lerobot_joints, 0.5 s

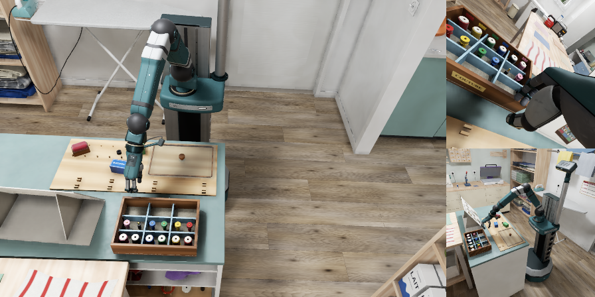R joints 10 27 101 14 0, 657 -93 97, 1 0 -100, 98 -18 1, 28, tips 15 26 125, 21 68 126, 4 69 126. Torso joints 588. Base. Camera 1401 212 1133, -68 0 -73, -5 100 6
{"j1.pos": 10.3, "j2.pos": 27.1, "j3.pos": 101.3, "j4.pos": 14.1, "j5.pos": 0.2, "grip.pos": 29, "thumb_x.pos": 15.1, "thumb_y.pos": 25.6, "thumb_z.pos": 124.7, "index_x.pos": 21.0, "index_y.pos": 68.3, "index_z.pos": 125.8, "middle_x.pos": 4.2, "middle_y.pos": 68.6, "middle_z.pos": 125.6, "t1.pos": 587.6, "forward.pos": 0.0, "left.pos": 0.0, "turn_left.pos": 0.0}

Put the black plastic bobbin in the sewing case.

{"j1.pos": 19.0, "j2.pos": 16.0, "j3.pos": 119.0, "j4.pos": 8.2, "j5.pos": 0.2, "grip.pos": 32, "thumb_x.pos": 15.2, "thumb_y.pos": 24.4, "thumb_z.pos": 124.7, "index_x.pos": 21.1, "index_y.pos": 68.9, "index_z.pos": 125.8, "middle_x.pos": 4.3, "middle_y.pos": 68.8, "middle_z.pos": 125.7, "t1.pos": 587.6, "forward.pos": 0.0, "left.pos": 0.0, "turn_left.pos": 0.0}
